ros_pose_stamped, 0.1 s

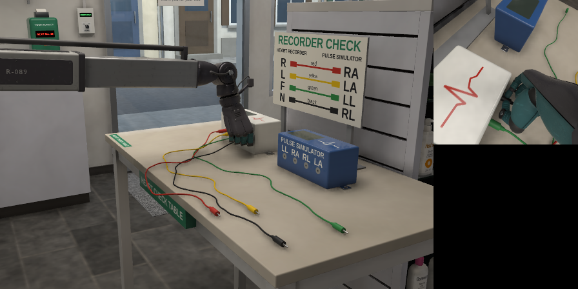R 889 16 872, 25 46 -85, 1 -88 -47, 0, tips 15 38 104, 19 56 103, 7 33 70, -8 29 64, -17 30 56. Base. Camera 174 -1234 1270, 43 86 -27, 89 -45 0
pose: {position: {x: 0.8886, y: 0.0156, z: 0.8723}, orientation: {x: -0.962, y: 0.027, z: -0.124, w: 0.241}}
gripper: {position: 0.0000}
thumb: {thumb_x: 0.0155, thumb_y: 0.0376, thumb_z: 0.1042}
index: {index_x: 0.0194, index_y: 0.0565, index_z: 0.1030}
middle: {middle_x: 0.0072, middle_y: 0.0328, middle_z: 0.0703}
ring: {ring_x: -0.0077, ring_y: 0.0289, ring_z: 0.0639}
little: {little_x: -0.0171, little_y: 0.0304, little_z: 0.0565}
base: {forward: 0.0000, left: 0.0000, turn_left: 0.000}

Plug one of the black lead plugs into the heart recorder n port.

pose: {position: {x: 0.8874, y: 0.0165, z: 0.8715}, orientation: {x: -0.962, y: 0.024, z: -0.122, w: 0.241}}
thumb: {thumb_x: 0.0161, thumb_y: 0.0370, thumb_z: 0.1042}
index: {index_x: 0.0190, index_y: 0.0569, index_z: 0.1030}
middle: {middle_x: 0.0071, middle_y: 0.0325, middle_z: 0.0710}
ring: {ring_x: -0.0087, ring_y: 0.0289, ring_z: 0.0639}
little: {little_x: -0.0176, little_y: 0.0304, little_z: 0.0570}
base: {forward: 0.0002, left: 0.0000, turn_left: 0.000}
